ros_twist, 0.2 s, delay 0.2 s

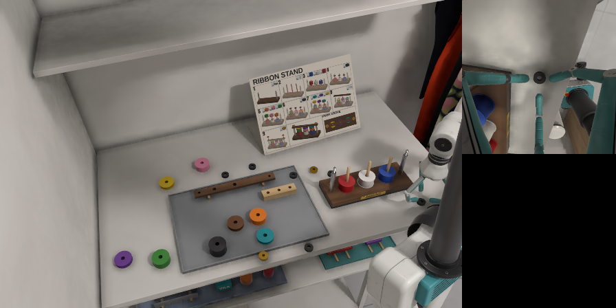R 276 -422 7, 0 0 -100, -77 63 0, 42, tips 0 -27 168, 24 14 168, -24 14 168. Base. Camera -144 538 1133, 62 -36 -70, -55 -83 -7

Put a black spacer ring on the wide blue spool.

twist: {linear: {x: 0.000, y: 0.001, z: -0.003}, angular: {x: 0.00, y: 0.00, z: 0.00}}
gripper: {position: 0.042}
thumb: {thumb_x: 0.000, thumb_y: 0.000, thumb_z: 0.000}
index: {index_x: 0.000, index_y: 0.000, index_z: 0.000}
middle: {middle_x: 0.000, middle_y: 0.000, middle_z: 0.000}
cmd_vel: {linear: {x: 0.000, y: 0.000}, angular: {z: 0.00}}
